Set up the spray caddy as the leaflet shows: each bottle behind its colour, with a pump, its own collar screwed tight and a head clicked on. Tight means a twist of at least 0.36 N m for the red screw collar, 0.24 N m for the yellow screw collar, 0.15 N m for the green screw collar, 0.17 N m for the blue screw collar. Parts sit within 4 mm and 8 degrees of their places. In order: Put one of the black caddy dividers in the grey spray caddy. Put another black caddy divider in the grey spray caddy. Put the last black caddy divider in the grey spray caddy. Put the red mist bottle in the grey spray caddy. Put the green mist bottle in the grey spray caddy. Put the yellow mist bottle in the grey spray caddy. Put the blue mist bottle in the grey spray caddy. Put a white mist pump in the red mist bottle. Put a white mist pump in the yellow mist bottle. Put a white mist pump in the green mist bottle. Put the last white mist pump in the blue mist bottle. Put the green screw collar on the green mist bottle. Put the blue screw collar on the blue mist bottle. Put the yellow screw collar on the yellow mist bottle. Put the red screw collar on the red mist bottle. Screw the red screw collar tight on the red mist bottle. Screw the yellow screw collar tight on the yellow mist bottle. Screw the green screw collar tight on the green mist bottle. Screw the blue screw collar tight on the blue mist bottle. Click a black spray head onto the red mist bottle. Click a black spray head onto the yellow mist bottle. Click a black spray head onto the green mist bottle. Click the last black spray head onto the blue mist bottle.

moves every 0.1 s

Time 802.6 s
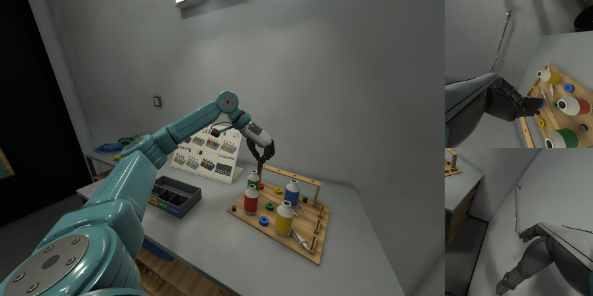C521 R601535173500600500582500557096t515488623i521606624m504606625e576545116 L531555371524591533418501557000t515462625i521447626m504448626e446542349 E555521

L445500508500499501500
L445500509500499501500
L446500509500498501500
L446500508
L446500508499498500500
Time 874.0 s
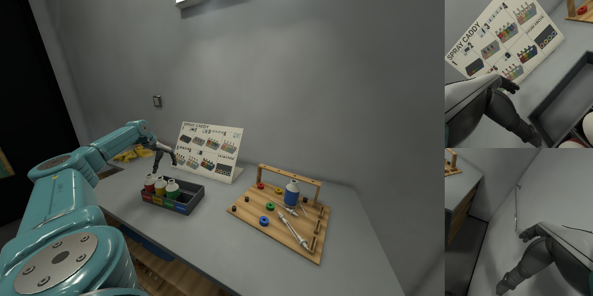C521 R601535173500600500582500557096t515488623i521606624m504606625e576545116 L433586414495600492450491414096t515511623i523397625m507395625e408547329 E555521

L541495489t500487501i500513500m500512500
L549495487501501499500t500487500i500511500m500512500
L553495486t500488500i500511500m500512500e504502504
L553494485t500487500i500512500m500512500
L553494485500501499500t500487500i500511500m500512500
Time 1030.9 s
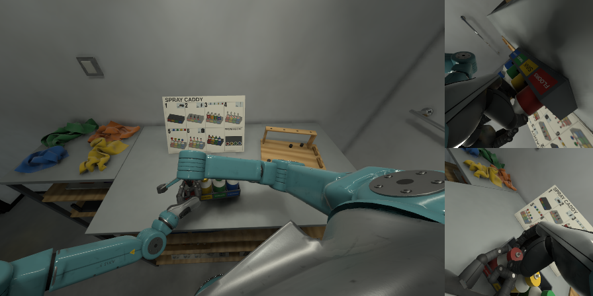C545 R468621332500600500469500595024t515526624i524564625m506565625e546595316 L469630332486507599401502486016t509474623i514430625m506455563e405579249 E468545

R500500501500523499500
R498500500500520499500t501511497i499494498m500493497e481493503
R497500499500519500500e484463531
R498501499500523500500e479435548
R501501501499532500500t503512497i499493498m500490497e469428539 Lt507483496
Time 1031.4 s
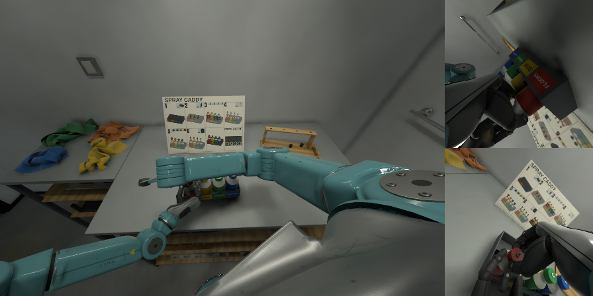C545 R467621331500600501510499599024t513526624i524564625m506566625e535582325 L468630332486507599401501486016t509474623i514430625m506455563e405579249 E468545

R501500501499538499500t504515496i498491497m500489496e463439520 Lt507482495i503519495
R500500501499544499500t504516496m500489496e461453505
R500500501499546500500e464467497
R500500500499531500500e478482496
R499500500499512500500
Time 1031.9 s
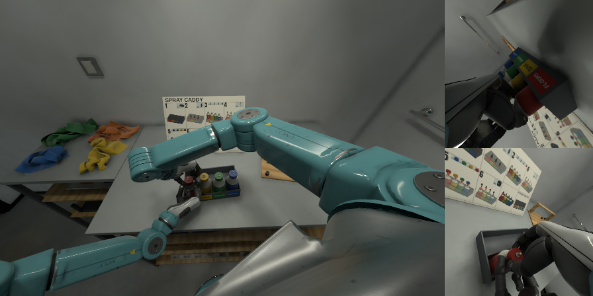C545 R468622332501600501573499568024t515526624i524563625m506565625e518560329 L469630332486507599401502486016t509474623i514430625m506455563e406579249 E468545

Rt502514497i499493498m500491497
Rt501511498i499494499m500493498
Lt507483496i503518495
R499500500500500500500
R499500500500501500500t501506499i500496499m500495499
R499500500500502500500t500501500i500499500m500499500e497496500
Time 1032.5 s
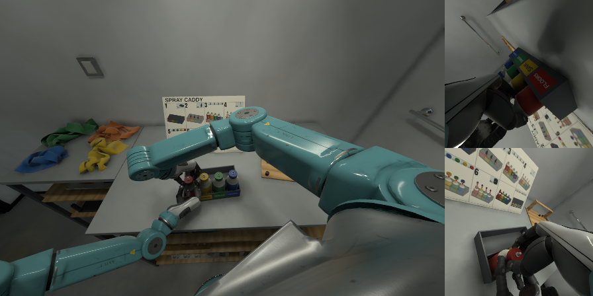C545 R468622332501600501575499567025t515525624i524564626m507566626e517560329 L468630332486507599401501486016t509474623i514430625m506455563e405579249 E468545

Rt500499500i500501500m500501500e498494501
R499499501t500498500i499502500
R500499501499495500500t500498500i499502499m500501499
R500498500499487500500t500497500i500502499m500502499 Lt507484496i503517495
R499498500500476500500t500492500i500510499m500509499
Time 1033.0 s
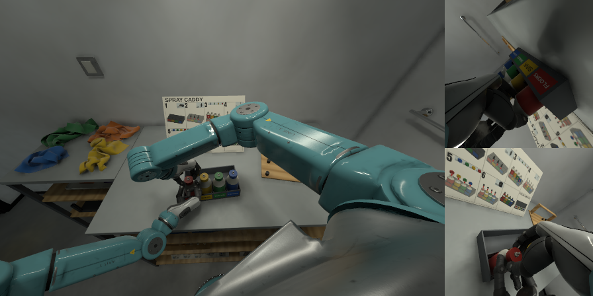C545 R468620331500600500566500575031t515522624i524568625m507569626e518557330 L469630332486507599401501486016t509474623i514430625m506455563e405579249 E468545

R499499501500462500500t500494500i500511500e517485511
R500501501500453500500t500497500i500508500m500506500 Lt507483496i503519495
R501501501500449500500i500502500 Lt508481495i504520494
R500501501499449500500i500499500e535481513 Li504521494
R500500501499449499500
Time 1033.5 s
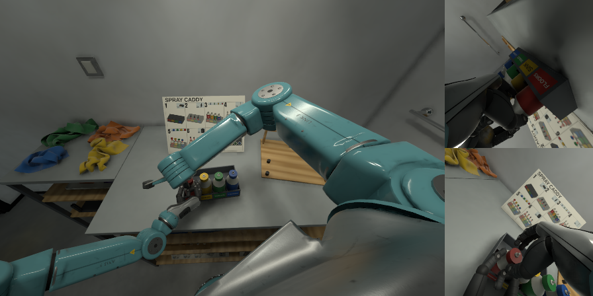C545 R468620331501600501482500598043t515518624i524577625m507576626e532549337 L468630332486507599401501486016t509474623i514430625m506455563e405579249 E468545

R500500501499449500500e541482509
R500501501499449500500
R500501501499449500500e537484503
R500500502499449500500
R500500502499452500500e515476499 Li504520494
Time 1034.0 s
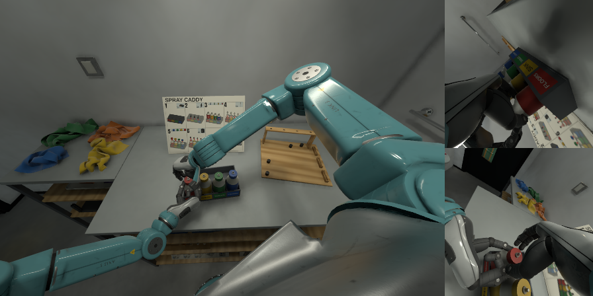C545 R468621331502600501413501550043t515518624i524576625m507576626e551539340 L468630332486507599401501486016t509474623i514430625m506455563e405579249 E468545

R500500502499461501500
R499500502498468501500e482463496
R499501501498471500500e462453490
R498499504500481500500e468464490
R498499505501493501500e486486495
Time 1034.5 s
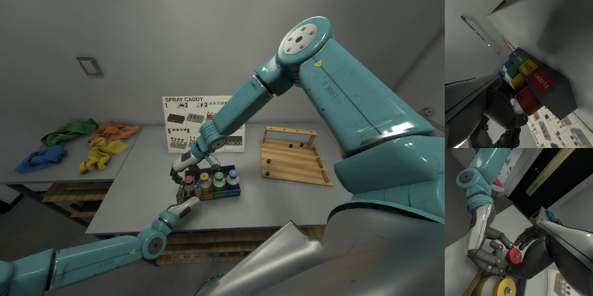C545 R468620331500600500400500493043t515518624i524576625m507576626e542521336 L469630332486507599401502486016t509474623i514430625m506455563e406579249 E468545

Re497497499
Re499500500
Re499500500
Re500500500
Re500500500
Re500500500
Re500500500
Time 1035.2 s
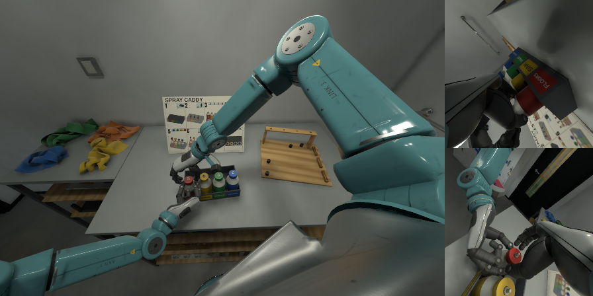C545 R468621331500600500400500492043t515518624i524576625m507576626e541520336 L468630332486507599401501486016t509474623i514430625m506455563e405579249 E468545

Re500500500
Re500500500
Re500500500
Re506505502
Re513515505
Re522523508
Re525530507
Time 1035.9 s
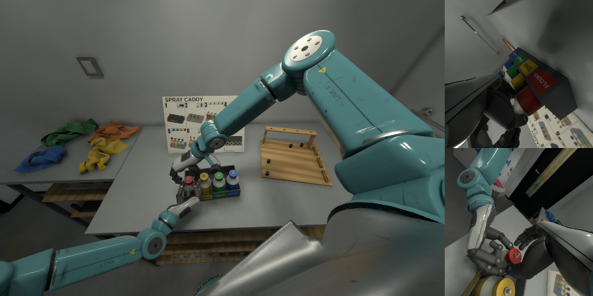C545 R468620331500600500400500492043t515518624i524576625m507576626e546526338 L469630332486507599401501486016t509474623i514430625m506455563e405579249 E468545

Re524532505
Re520531503
R499500501500500500500e517529501
Re516533499
Re515532497
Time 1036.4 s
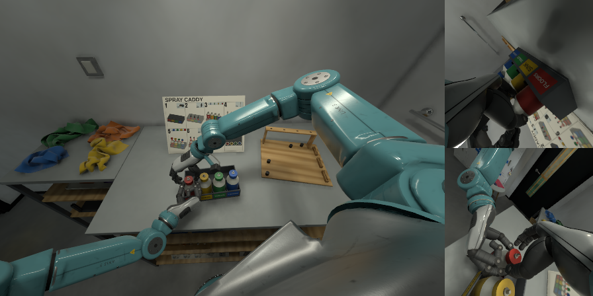C545 R468620331501600500400501492043t515518624i524576625m507576626e557543339 L469630332486507599401501486016t509474623i514430625m506455563e405579249 E468545

Re512531496
R500501501e510528496
Re509529494
Re507530493
Re505530491
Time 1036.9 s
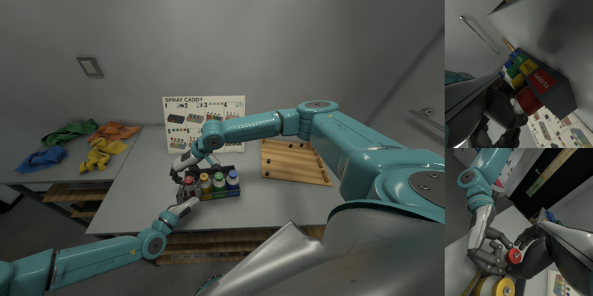C545 R468620331501600500400501492043t515518624i524576625m507576626e562559336 L468630332486507599401501486016t509474623i514430625m506455563e405579249 E468545

Re504530490
Re502529489
Re500530488
Re499525489
hold
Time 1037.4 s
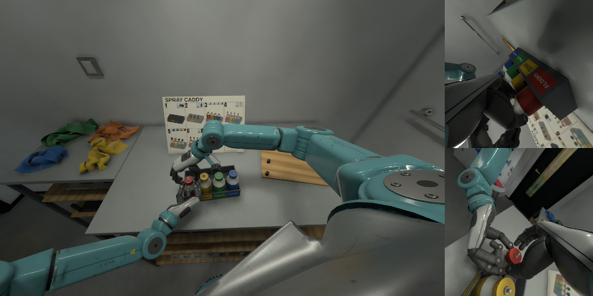C545 R468620331500600500400500492043t515518624i524576625m507576626e563574330 L469630332486507599401501486016t509474623i514430625m506455563e405579249 E468545

hold
hold
R500500501500501500500
R500500502500502500500
R500500502499501500500
R500499501499497500500
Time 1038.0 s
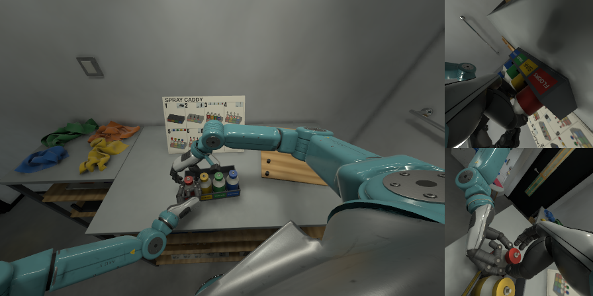C545 R468620331500600500400500494043t515518624i524576625m507576626e563575330 L468630332486507599401501486016t509474623i514430625m506455563e405579249 E468545

R499501502500490500500
R499503502500482500500
R500503502500469500500
R500501502500458500500
R499500501500452500500
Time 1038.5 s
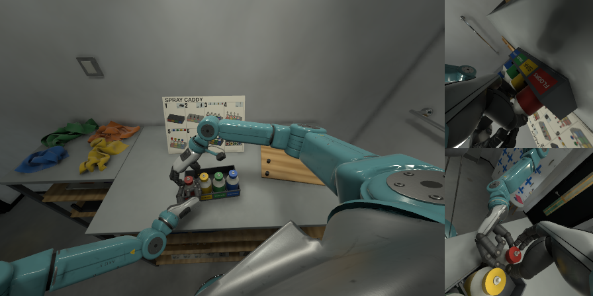C545 R468621332500600500413500451043t515518624i524576625m507576626e557573332 L468630332486507599401501486016t509474623i514430625m506455563e405579249 E468545

R499500501500450500500
R499501501500450500500
R499501501500451500500
R499501501500451499500
R500500501501450499500
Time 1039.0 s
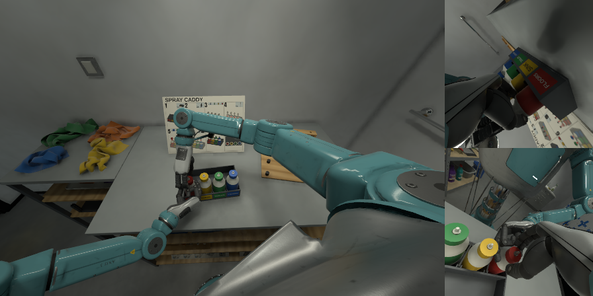C545 R468621332499600499487499401043t515518624i524576625m507576626e532569332 L468630332486507599401501486016t509474623i514430625m506455563e405579249 E468545

R500501500501450499500e455481491
R500501501501453499500e460476492
R500502502501463499500e471480493
R500504502501476500500t501503500i500497500m500497500e482486496
R500504501500489500500t501505500i500495500m500494500
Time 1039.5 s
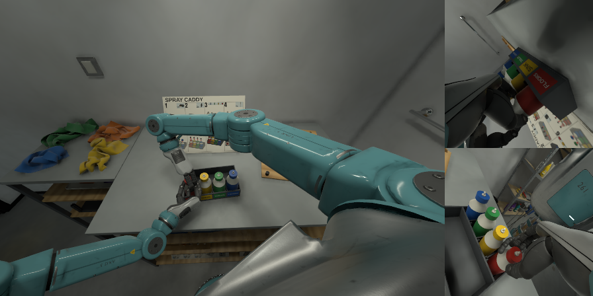C545 R468621332500600500557500418042t515518624i524576625m507576626e515560328 L469630332486507599401501486016t509474623i514430625m506455563e405579249 E468545

R500502501500498500500
R500501501500502500500t500504500i500495500m500494500
R500501501500503500500t500504500i500495500m500494500
R499501501500504500500t500504500i500495500m500494500
R499501502500509500500t500504500i500498500m500500499
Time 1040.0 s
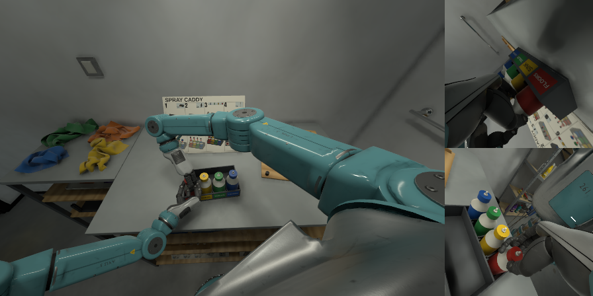C545 R468622332500600500557500418029t515524624i524569625m507568626e515559328 L468630332486507599401501486016t509474623i514430625m506455563e405579249 E468545

R499501502500525500500t500504500i500501500
R499501502501542500500t500502500i500498500m500496499
R500501501500550500500t501508498i499493498m500492498e544506516
R501501501499552500500t502514496i499489498m499490498
R501501501499552500500t503517495i498489497m499490497
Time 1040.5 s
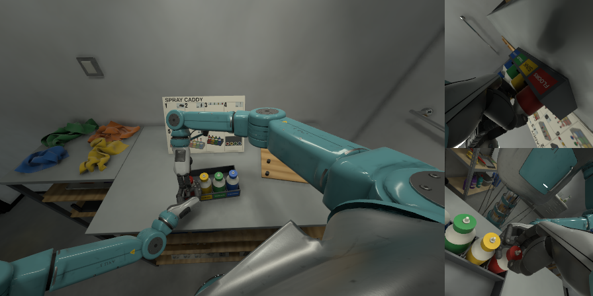C545 R468622332500600501487501401024t514527624i524567625m507566625e532563334 L468630332486507599401501486016t509474623i514430625m506455563e405579249 E468545

R500501502500552500500t503518495
R500501502500552501500i498490497m500491497e551500505
R500501501500551501500
R500501501499548501500m500492497
R500501501499545501500
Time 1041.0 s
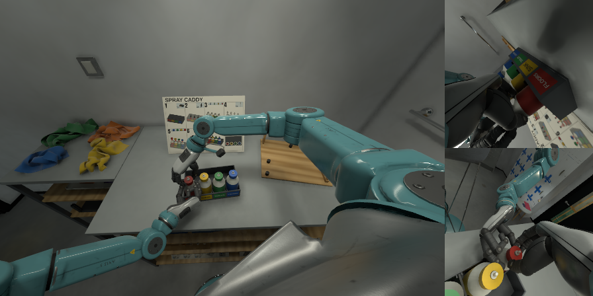C545 R468622332501600501417501445023t515527624i524566625m506564625e557563336 L468630332486507599401501486016t509474623i514430625m506455563e405579249 E468545

R500501500500543501500e523506495
R500501500500542500500e516515493
R500501500499543500500
R499501500500546501500
R499501500500549501500
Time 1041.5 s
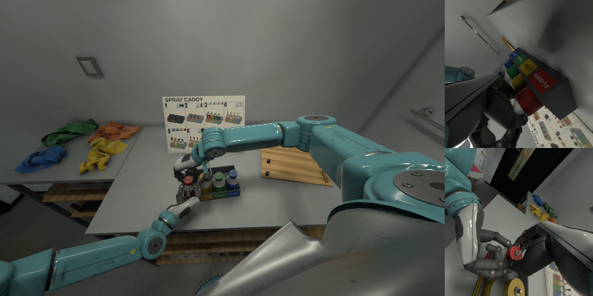C545 R468622332501600500402501522023t514527624i524566625m506564625e564569333 L468630332486507599401501486016t509474623i514430625m506455563e405579249 E468545

R498501500500551500500
R498501501500551500500
R498501501501552500500
R498501501501551500500e455519488
R498501501500544499500t505519494i499492498
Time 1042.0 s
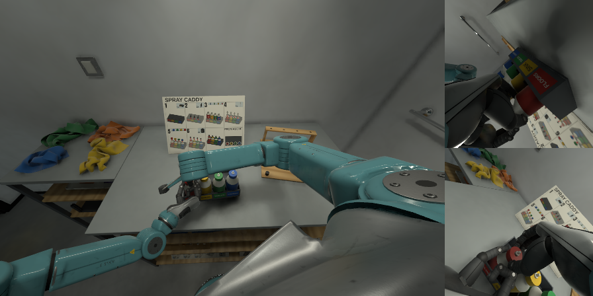C545 R468622332499600500469500595023t513526624i523565625m506564625e547581328 L468630332486507599401501486016t509474623i514430625m506455563e405579249 E468545

R498501501500538499500
R498501501500532499500e468495498
R498501501500519499500e480486506 L500511496
hold
hold
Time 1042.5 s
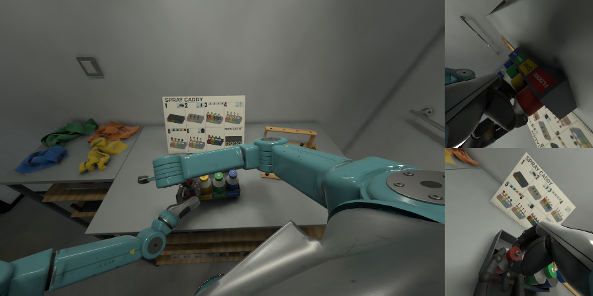C545 R468622332499600500514500599023t513526624i524565625m506564625e535581326 L468630332486507599401501486016t509474623i514431625m506455563e405579249 E468545

Rt507519495
Rt505514497i499494499m500495498 Lt508482495i504519495
R498500502500501499500t501504500i500498500m500498500
R499500502500502499500t499499500i500501500m500501500e497495502
Rt500499500m500502500
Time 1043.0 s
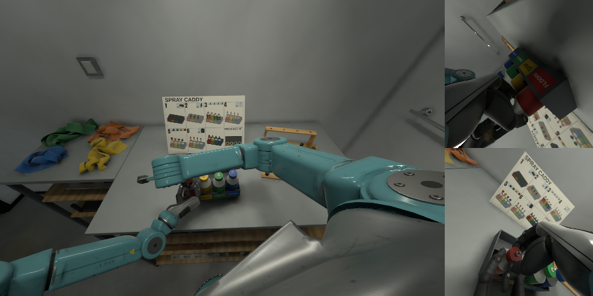C545 R468622332500600500515500599025t513525625i524566625m506564625e534580327 L468630332486507599401501486016t509474623i515431625m506455563e405579249 E468545

R499499501500497500500t500499500i500502500m500502500
R499497501499489499500t501499500i500503500m500503500
R500497501499480499500t502495500i500507500m500508500 Lt508483496i503518495
R500498501500465500500t502493499i500508500m500510500
R500500501500452500500t502495500m500507500e542481515
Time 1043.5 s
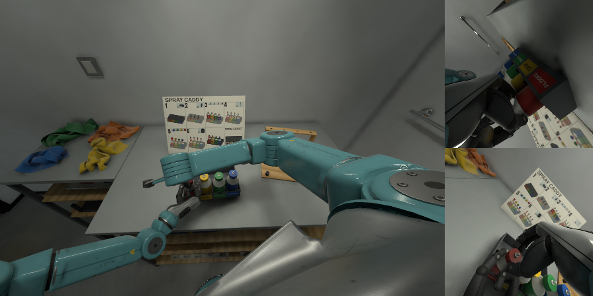C545 R468621332500600500484500599038t514520624i524572625m506572625e542576330 L468630332486507599401501486016t509474623i514431625m506455563e405579249 E468545

R501501501499447499500t501498500
R501501501499445500500 Li503517495
R500500500499445500500e538475507
R501500500499447500500
R500500501499452500500e514473506
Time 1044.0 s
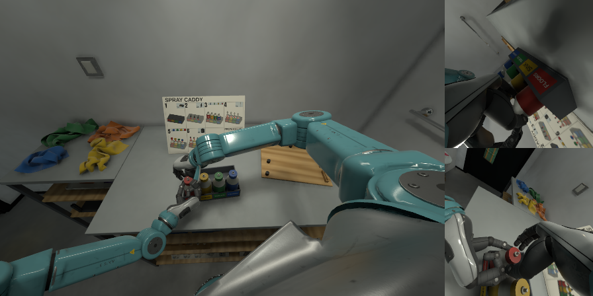C545 R468621332501600501412501548043t515517624i524575625m506575625e562564335 L468630332486507599401501486016t509474623i514431625m506455563e405579249 E468545

R500501502499458501500 Lt508482495i504518495
R499500503499461501500
R499500503499462500500
R499500502499463500500 Lt508481495i504519494
R499500501499461500500e479502502
